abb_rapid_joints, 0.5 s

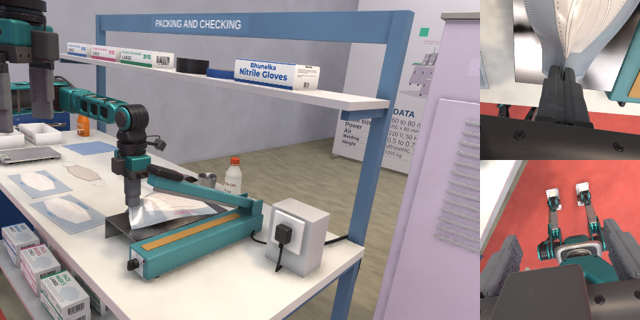R joints 117 8 -73 87 -63 110 -92, 346 26 378, 0 0 -100, 0 -100 0, 94. L joints 92 73 -94 109 89 -87 -102, 412 355 119, 2 -1 -100, 67 -74 2, 3. Torso joints 229. Camera 622 -464 482, 6 96 -27, 99 -3 10
T_ROB_R: MoveAbsJ [116.6,7.6,-73.1,87.0,-63.0,109.8,-91.9], vmax, fine, tool0;
T_ROB_R: g_MoveTo 94.0;
T_ROB_L: MoveAbsJ [91.7,73.2,-93.8,108.8,89.3,-86.6,-102.3], vmax, fine, tool0;
T_ROB_L: g_MoveTo 2.9;
Set_torso [228.7];

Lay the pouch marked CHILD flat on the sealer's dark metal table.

T_ROB_L: MoveAbsJ [87.7,72.6,-95.4,107.8,87.1,-83.1,-101.6], vmax, fine, tool0;
T_ROB_L: g_MoveTo 0.0;
